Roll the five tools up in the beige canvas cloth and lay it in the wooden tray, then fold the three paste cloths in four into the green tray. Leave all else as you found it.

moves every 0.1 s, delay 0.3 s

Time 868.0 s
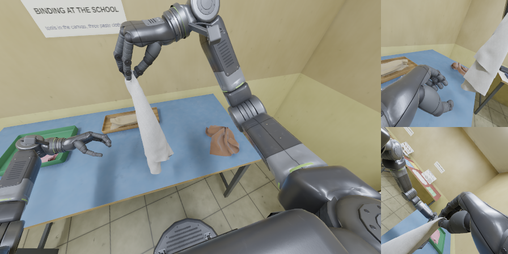C546 R460535322447584488433450445000t514539625i521553626m504552627r488547621l473549610e545567326 L405619323581550470458514411036t515479625i521428625m504428625r487427622l472425609e384600246

R498498490501493500500e498491501 L501499492499503499500
R500498492501495500500e500493501 L502499494499502499500
hold
R502499498
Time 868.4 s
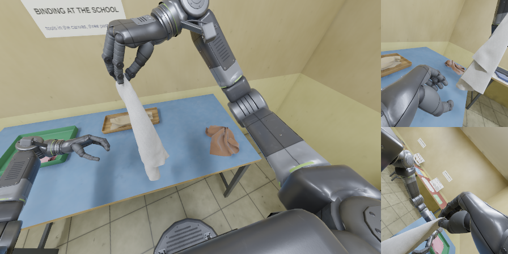C546 R458534316449584482442451434000t514539625i521553626m504552627r488547621l473549610e543563327 L405619318579548462451512413036t515479625i521428625m504428625r487427622l472425609e383600246

hold
hold
hold
hold
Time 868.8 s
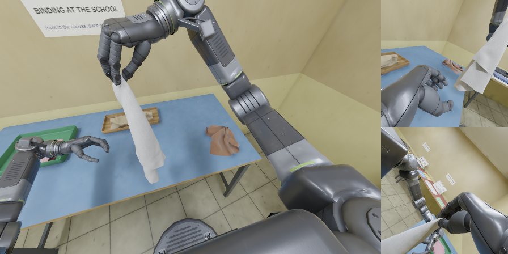C546 R458533315450584481444452432000t514539625i521553626m504552627r488547621l473549610e544561327 L405618317580546461451512414036t515479625i521428625m504428625r487427622l472425609e383600246

hold
hold
L502499499
R502499499
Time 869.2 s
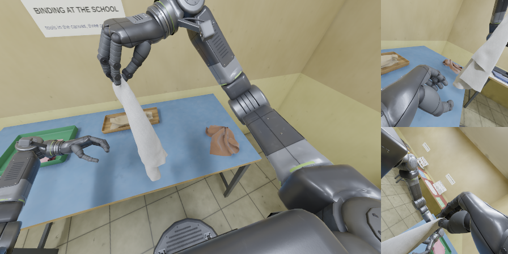C546 R458534315450584481444452432000t514539625i521553626m504552627r488547621l473549610e544561327 L405618317580546461451512414036t515479625i521428625m504428625r487427622l472425609e383599246

hold
hold
hold
R502499499
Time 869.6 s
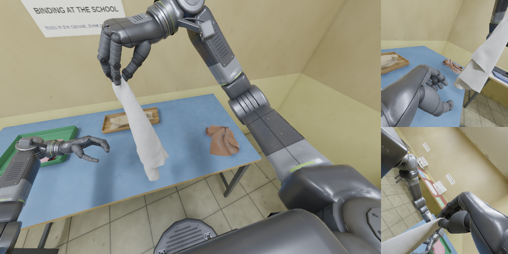C546 R458534315450584481444452432000t514539625i521553626m504552627r488547621l473549610e544561327 L405619317580546461451512414036t515479625i521428625m504428625r487427622l472425609e383600246

B501501500
B505507500
B512518500
B520531500
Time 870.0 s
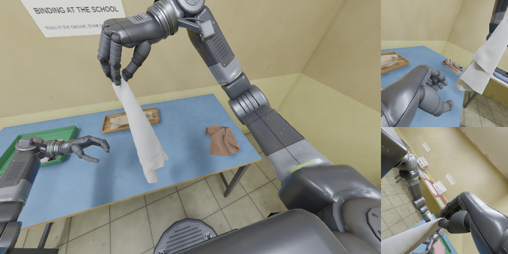C546 R458534315450584481444452432000t514539625i521553626m504552627r488547621l473549610e544561327 L405619317580546461451512414036t515479625i521428625m504428625r487427622l472425609e383600246

B527542501
B533550501
L496501501500500500500 B536553501
B535553500
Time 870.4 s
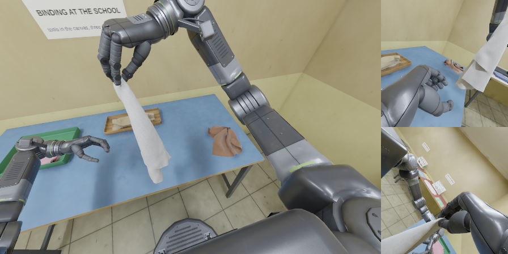C546 R458533315449584481445451432000t514539625i521553626m504552627r488547621l473549610e541561328 L404618318579547461451512414036t515479625i521428625m504428625r487427622l472425609e381600247

B533549500
B529544500
B523534501
B515523501
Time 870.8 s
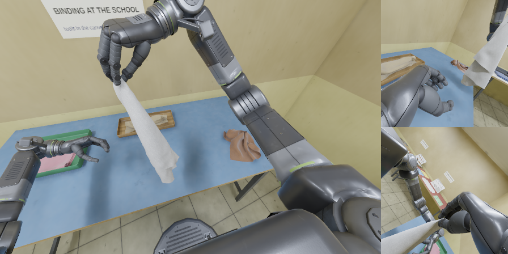C546 R458534315450585481444452433000t514539625i521553626m504552627r488547621l473549610e545561326 L406619317580546461451512414036t515479625i521428625m504428625r487427622l472425609e385599246

hold
hold
hold
hold
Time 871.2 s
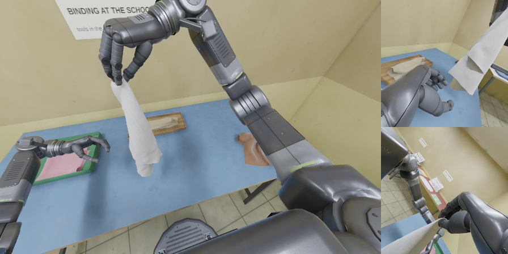C546 R459534314450585481444452432000t514539625i521553626m504552627r488547621l473549610e546562326 L407619317579547461450512414036t515479625i521428625m504428625r487427622l472425609e385600245

hold
hold
hold
hold
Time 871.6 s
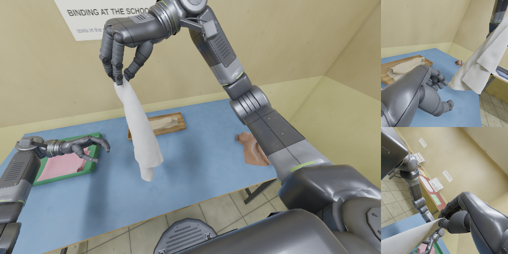C546 R459533315449584481444452432000t514539625i521553626m504552627r488547621l473549610e543562327 L405618317579547461450512414036t515479625i521428625m504428625r487427622l472425609e382600246

hold
hold
hold
hold
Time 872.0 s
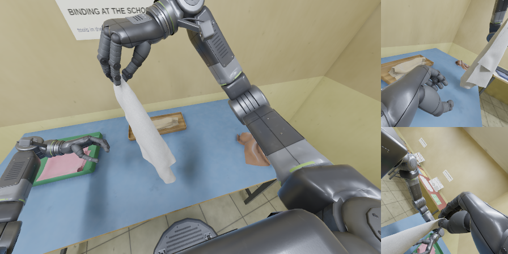C546 R458534315450584481444452432000t514539625i521553626m504552627r488547621l473549610e544561327 L406619317579547461451512414036t515479625i521428625m504428625r487427622l472425609e384600246

hold
hold
hold
hold
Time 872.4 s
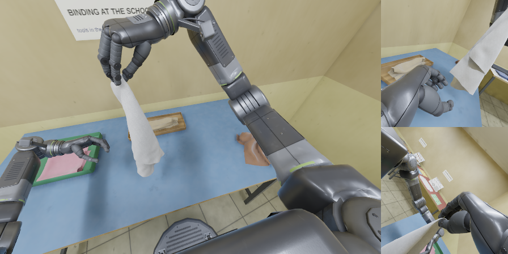C546 R458534315450584481444452432000t514539625i521553626m504552627r488547621l473549610e543561327 L405619317579547461451512414036t515479625i521428625m504428625r487427622l472425609e383600246

hold
hold
hold
hold
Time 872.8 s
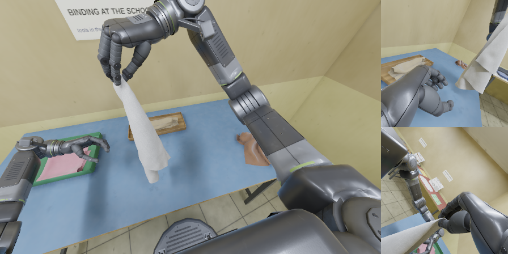C546 R458534315450584481444452432000t514539625i521553626m504552627r488547621l473549610e544561327 L405619317579547461451512414036t515479625i521428625m504428625r487427622l472425609e383600246

hold
hold
hold
hold
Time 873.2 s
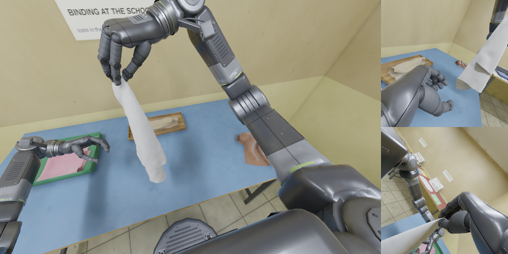C546 R458534315450584481444452432000t514539625i521553626m504552627r488547621l473549610e544561327 L405619317579547461451512414036t515479625i521428625m504428625r487427622l472425609e383600246

hold
hold
hold
hold
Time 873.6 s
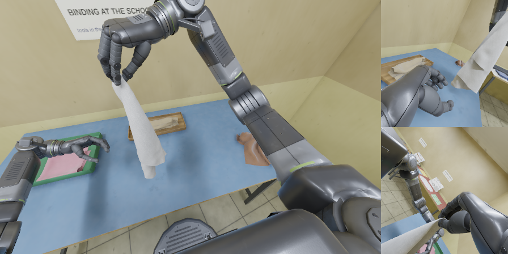C546 R458534315450584481444452432000t514539625i521553626m504552627r488547621l473549610e544561327 L405619317579547461451512414036t515479625i521428625m504428625r487427622l472425609e383600246

hold
hold
hold
hold
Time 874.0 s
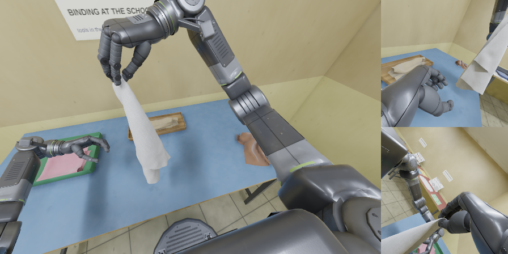C546 R458534315450584481444452432000t514539625i521553626m504552627r488547621l473549610e544561327 L405619317579547461451512414036t515479625i521428625m504428625r487427622l472425609e383600246

hold
hold
hold
hold
